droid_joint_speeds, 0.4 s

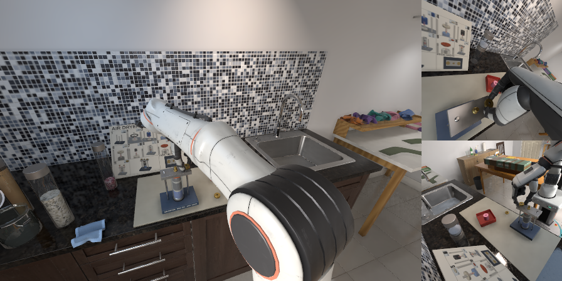R joints -20 7 89 -58 81 48, 641 98 194, 1 1 -100, 74 -68 0, 11, tips 21 44 176, 22 88 178, 9 64 89, -14 61 79, -31 60 72. Torso joints 430. Camera 31 136 618, 86 -20 -46, -23 -97 0

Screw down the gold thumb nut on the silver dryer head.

[-0.04, 0.11, -0.13, -0.17, 0.29, 0.19, 1.00, 0.000, 0.000, 0.000, 0.000, 0.000, 0.000, 0.000, 0.000, 0.000, 0.000, 0.000, 0.000, 0.000, 0.000, 0.000, 0.000]
